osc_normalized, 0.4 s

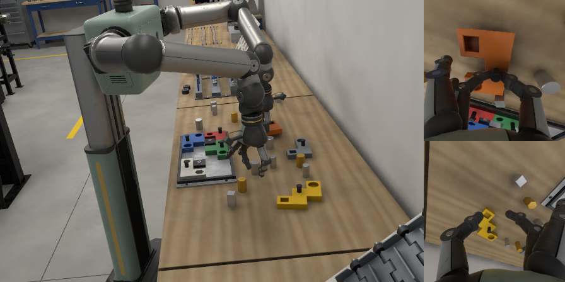R 534 -348 154, 0 0 -100, -72 69 0, 40, tips 0 -30 145, 23 102 129, 0 28 146, -23 99 133. L 506 192 56, -5 11 -99, 42 -90 -13, 8, tips 0 17 143, 23 -80 145, 0 -9 145, -23 -77 145. Base. Camera 694 -1444 772, -23 88 -42, 97 21 -9

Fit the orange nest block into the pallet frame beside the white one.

[0.000, 0.000, 0.000, 0.000, 0.000, 0.000, 0.37, 0.000, 0.000, 0.000, 0.000, 0.000, 0.000, 0.000, 0.000, 0.000, 0.000, 0.000, 0.000, 0.000, 0.003, 0.065, 0.000, 0.000, 0.000, 1.00, 0.000, 0.000, 0.000, 0.000, 0.000, 0.000, 0.000, 0.000, 0.000, 0.000, 0.000, 0.000, 0.000, 0.000, 0.000]
